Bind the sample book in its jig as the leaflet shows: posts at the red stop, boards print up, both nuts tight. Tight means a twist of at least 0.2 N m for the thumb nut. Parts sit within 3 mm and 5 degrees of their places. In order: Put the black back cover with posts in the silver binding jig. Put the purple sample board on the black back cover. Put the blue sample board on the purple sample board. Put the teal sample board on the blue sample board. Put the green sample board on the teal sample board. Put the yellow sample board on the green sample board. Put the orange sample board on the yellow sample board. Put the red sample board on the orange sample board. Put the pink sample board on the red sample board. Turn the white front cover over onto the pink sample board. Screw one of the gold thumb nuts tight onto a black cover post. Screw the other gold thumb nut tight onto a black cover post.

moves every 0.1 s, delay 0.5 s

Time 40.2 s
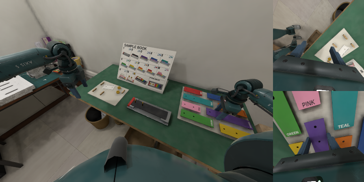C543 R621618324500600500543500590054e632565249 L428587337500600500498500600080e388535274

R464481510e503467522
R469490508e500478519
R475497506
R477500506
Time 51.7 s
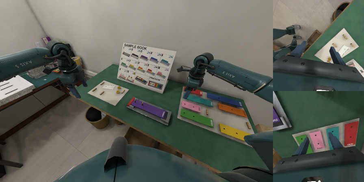C543 R581601350499600500544500590066e621551287 L428586337500600500498500600080e388535274

R548499507
R548500507
R548500508
R547501508
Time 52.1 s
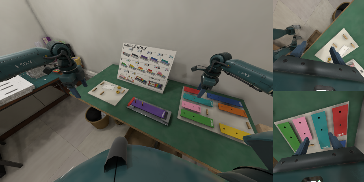C543 R603601353500600500543500590066e625549281 L428586337500600500498500600080e388535274

R541505506500499500500
R533508504
R520513503
R509516502
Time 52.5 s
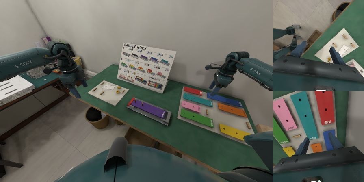C543 R624601356499600500544500590066e626548280 L428586337500600500498500600080e388535274

R503515501
R501511500
R501507500
R501503500
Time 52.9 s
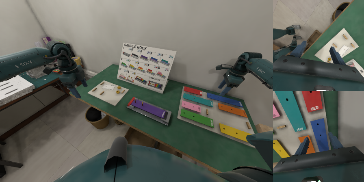C543 R641604359499600500543501590066e623549285 L428586337500600500498500600080e388535274

hold
R500501499
hold
hold
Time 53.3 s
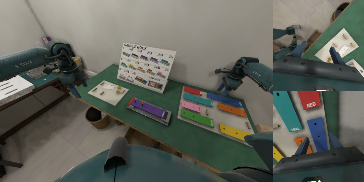C543 R642609359499600500543500590066e621551287 L428586337500600500498500600080e388535274

hold
R500502500
R500505500
R498509499
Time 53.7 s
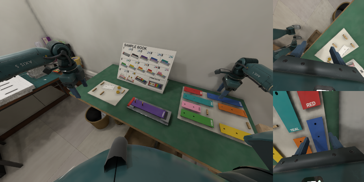C543 R643610359499600500543500590066e621551286 L428586337500600500498500600080e388535274

R497511499
R498511499
R499511499
R501510499
R501508499
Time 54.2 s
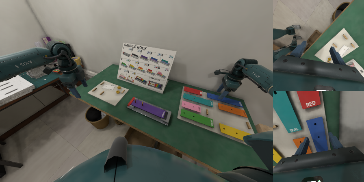C543 R643611359499600500543500590066e621551286 L428586337500600500498500600080e388535274

R501506499
R500504500
hold
hold
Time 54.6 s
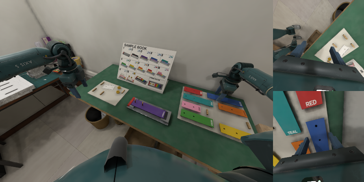C543 R642617358499600500543500590066e621553286 L428586337500600500498500600080e388535274

hold
R500500500500500500460
R500500500500500500460
R500500500500500500460
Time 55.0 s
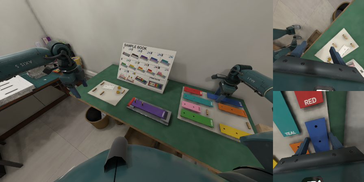C543 R642619358499600500543500590066e621554286 L428586337500600500498500600080e388535274

R500500500500500500490
R500500500500500500490
R500500500500500500490
hold
hold
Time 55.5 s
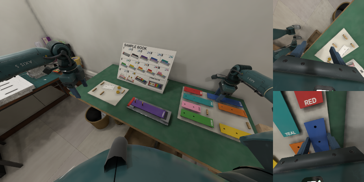C543 R642619358499600500543500590055e621554286 L428586337500600500498500600080e388535274

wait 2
R499495500
R499489500
R498481500
R494476500
R480479499
R465485496
R458492493
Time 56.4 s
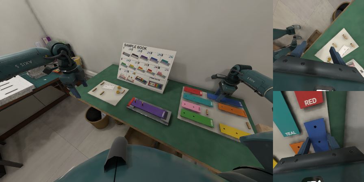C543 R642618358499600500543500590054e621554286 L428586337500600500498500600080e388535274

R456496492
R454498493500501500500
R453499494
R453498493
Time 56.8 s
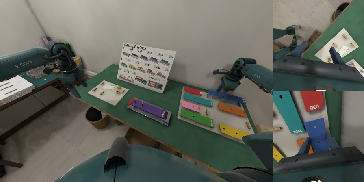C543 R638609358500600500543500590054e623551284 L428586337500600500498500600080e388535274

R453497493
R453497493e496500507
R453498494
R451498495500501501500
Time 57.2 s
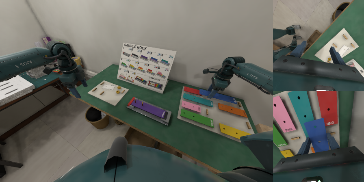C543 R621607355500600500543500590054e626550279 L428586337500600500498500600080e388535274

R451499496
R453499496
R454499495
R454498494
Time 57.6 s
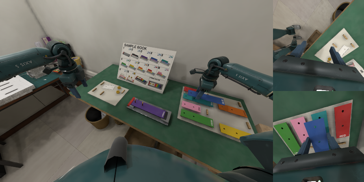C543 R597606351500600501544499590054e625550281 L428586337500600500498500600080e388535274

R453497494
R453496494
R454496494500501500500
R454496495
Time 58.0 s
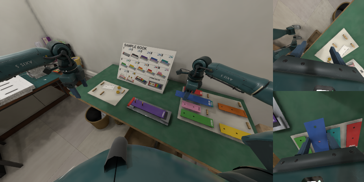C543 R576605349500600501544500590054e620553288 L428586337500600500498500600080e388535274

R453497495
R453497495
R453497494
R452498494
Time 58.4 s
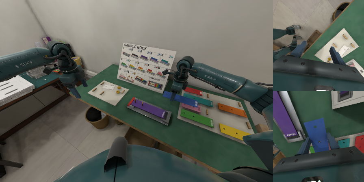C543 R556604346500600501544500590054e612557296 L428586337500600500498500600080e388535274

R453499494
R461499494500501501500
R470499494
R480502496
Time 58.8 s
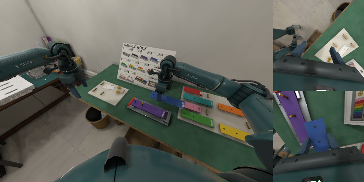C543 R538603344500600500545500589054e599559306 L428586337500600500498500600080e388535274

R487506497500500500500
R493509498
R497510500
R499509500
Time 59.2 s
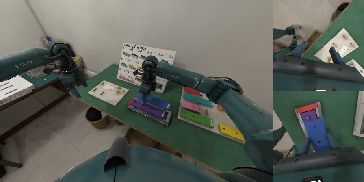C543 R515602340500600500546500589054e584561312 L428586337500600500498500600080e388535274

R500507500
R501504500
R501503500
hold
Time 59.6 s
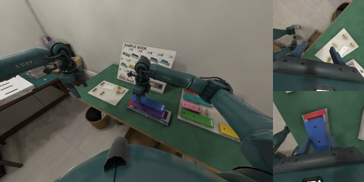C543 R509604339500600500546500589054e578562314 L428586337500600500498500600080e388535274

hold
hold
hold
R501501501
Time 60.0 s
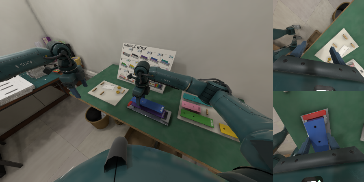C543 R509607339499600500546500589054e578563313 L428586337500600500498500600080e388535274

R501502501
R500503500
R500504499
R500503499
R500503500
hold
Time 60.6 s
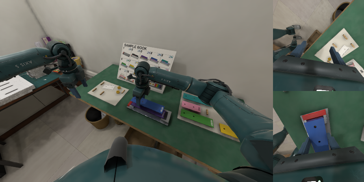C543 R509608339499600500546500589054e579564313 L428586337500600500498500600080e388535274

R500501500
hold
hold
R500503501
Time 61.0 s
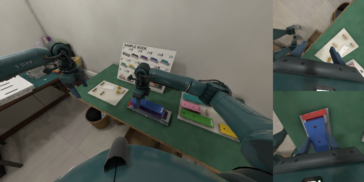C543 R509609339499600500546500589054e579564313 L428586337500600500498500600080e388535274

R500505500
R500508499
R500512499
R499516499
R499518500
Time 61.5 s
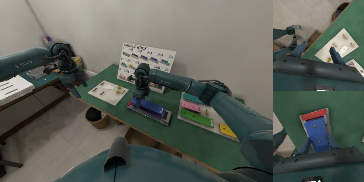C543 R509610339499600500546500589054e579564313 L428586337500600500498500600080e388535274

R500506501
R500503500
hold
R501503501
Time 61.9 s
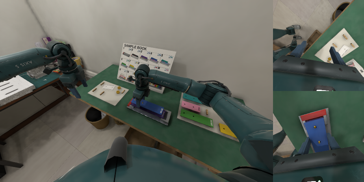C543 R509613339500600500546500589054e579565313 L428586338500600500498500600080e388535275

hold
hold
R501504501499500500515
R500504500499500500512
hold
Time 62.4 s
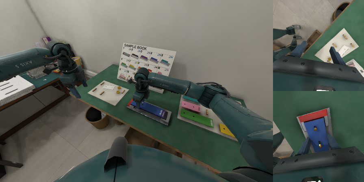C543 R509615339500600501546499589054e578567312 L428586338500600500498500600080e388535274

R501503502
hold
hold
hold
R500500500
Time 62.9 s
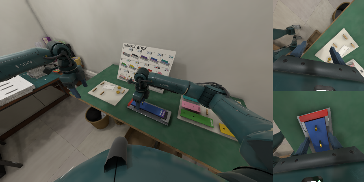C543 R509616339500600500546500589066e578567312 L428586338500600500498500600080e388535274

hold
R500497499
R500492499
R500485499
R501477500
R509473502
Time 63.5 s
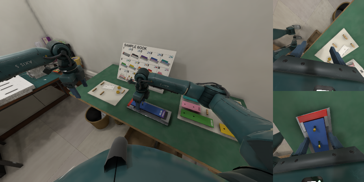C543 R509616339499600500546500589066e578567312 L428586337500600500498500600080e388535274

R521473505
R533479508500499500500
R543489510
R549498510500499500500
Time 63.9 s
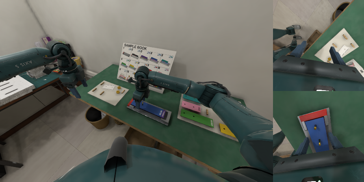C543 R509612339499600500546500589066e579565312 L428586337500600500498500600080e388535274

R549502508
R548502508500499499500
R547502509500499499500
R547502509500499500500
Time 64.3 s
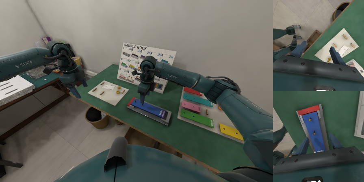C543 R517601341499600500545500589066e585560312 L428586337500600500498500600080e388535274

R548502508500499500500
R549500508
R549497508500499500500
R549497508
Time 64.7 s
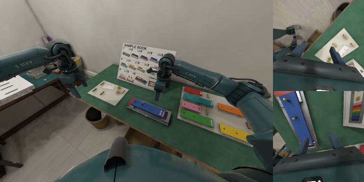C543 R538601345500600500544500590066e600558305 L428586337500600500498500600080e388535274

R548500508
R548502510500499499500
R549502512
R545503511500499500500
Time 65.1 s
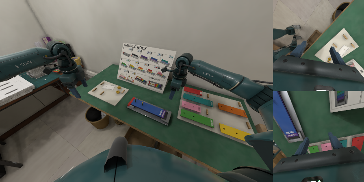C543 R560601349500600500543500590066e612555296 L428586337500600500498500600080e388535274

R537506509
R526510506
R513514503
R505515501
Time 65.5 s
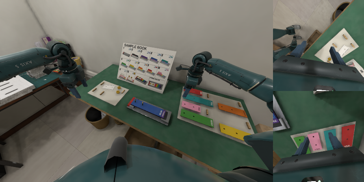C543 R581601353499600500542500591066e619552289 L428586337500600500498500600080e388535274

R501513499
R499509498
R499505499
R500504500
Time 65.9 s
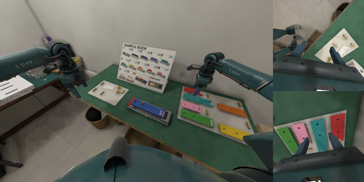C543 R597604358499600500541500591066e621552286 L428586337500600500498500600080e388535274

hold
hold
hold
R499502499
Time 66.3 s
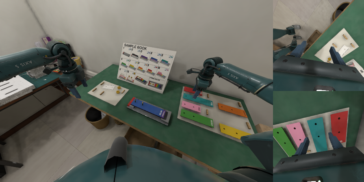C543 R599609357499600500541500591066e622553286 L428586337500600500498500600080e388535274

R499506499
R500509498500501500500
R499511498
R499512499
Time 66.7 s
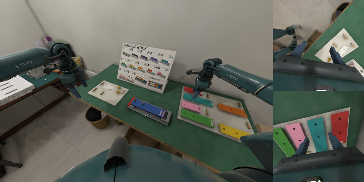C543 R599610357500600500541500591066e621553286 L428586337500600500498500600080e388535274

R499512500
R500510500
R500508500
R500506500
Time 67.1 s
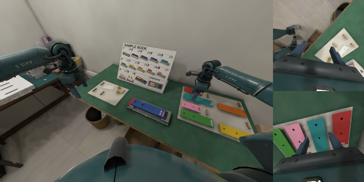C543 R599613357499600500542500591066e622554285 L428586337500600500498500600080e388535274

R500504500
hold
hold
hold
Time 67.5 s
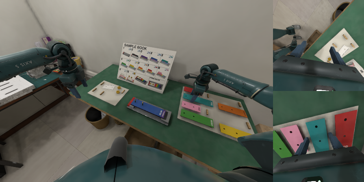C543 R598618357499600500542500591066e621555285 L428586337500600500498500600080e388535274

R500500500500501500460
R500500500500501500460
R500500500500500500460
R500500500500500500460
R500500500500500500490
R500500500500500500490
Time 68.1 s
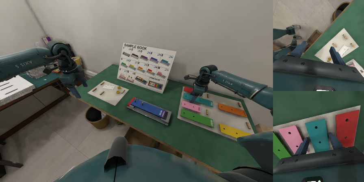C543 R598619357499600500542500591066e621556285 L428586337500600500498500600080e388535274

R500500500500500500490
hold
hold
hold
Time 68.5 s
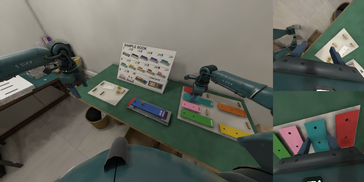C543 R598619357499600500542500591054e621556285 L428586337500600500498500600080e388535274

hold
R501496500
R501490500
R498482500
R493477499
R480480497
R467487495
R459493495
R456496495500501500500e490501513
R454497494
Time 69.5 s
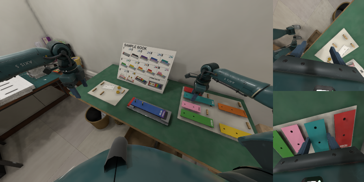C543 R598615357499600500542500591054e621555285 L428586337500600500498500600080e388535274

R452495492
R452495491
R453495492500501500500
R454495491
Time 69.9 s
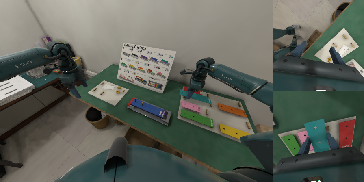C543 R585609355500600500542500591054e620554288 L428586337500600500498500600080e388535274

R454494490
R454495491
R455496492
R455496493499501501500
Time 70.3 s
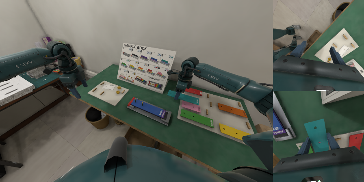C543 R564607351500600501543500590054e614556294 L428587337500600500498500600080e388535274

R454496492
R455496491
R457495491
R464496492501501500500
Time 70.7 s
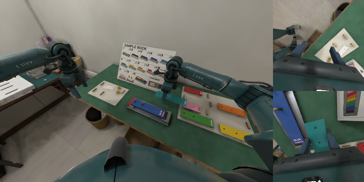C543 R544605347500600501544499590054e604559302 L428587337500600500498500600080e388535274

R470498494
R479502496
R486506497
R493509499
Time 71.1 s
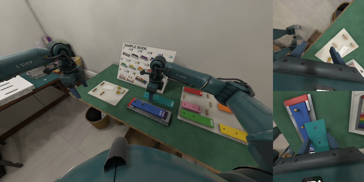C543 R526603344499600500545501589054e590560310 L428587337500600500498500600080e388535274

R497509500
R499508500
R500506499
R501505499
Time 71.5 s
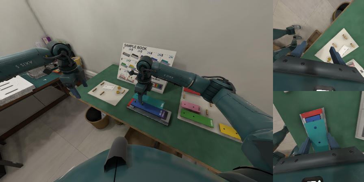C543 R511602340500600501546500589054e579561314 L428587337500600500498500600080e388535274

R501503500
R500502500
hold
hold
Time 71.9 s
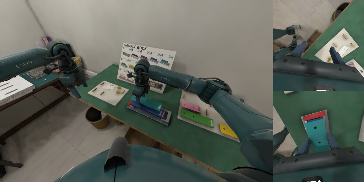C543 R508606340499600501546500589054e578563314 L428587337500600500498500600080e388535274

hold
R499500500
hold
R499502500
